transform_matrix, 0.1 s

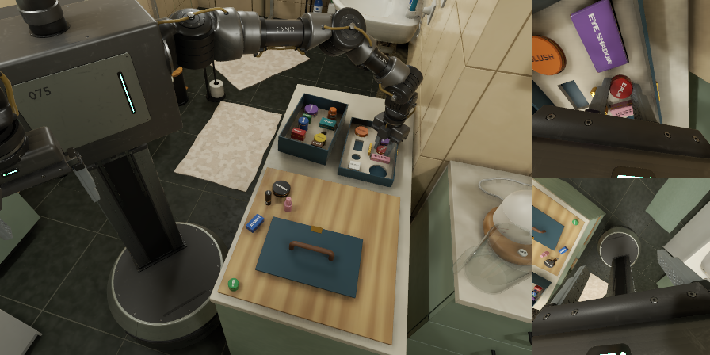R 371 -108 460, 0 0 -100, 0 -100 0, 110. L 297 796 30, 0 -1 -100, 99 13 0, 34. Camera 774 0 868, -54 35 -77, 55 84 0
right matrix: 1.000 0.003 -0.001 0.371 0.003 -1.000 -0.002 -0.108 -0.001 0.002 -1.000 0.460; gripper: 0.110
left matrix: -0.129 0.992 0.001 0.297 0.992 0.129 -0.006 0.796 -0.006 0.000 -1.000 0.030; gripper: 0.034

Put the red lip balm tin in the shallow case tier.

right matrix: 1.000 0.003 0.000 0.371 0.003 -1.000 -0.001 -0.109 0.000 0.001 -1.000 0.460
left matrix: -0.128 0.992 0.001 0.297 0.992 0.128 -0.005 0.796 -0.005 0.001 -1.000 0.031; gripper: 0.000
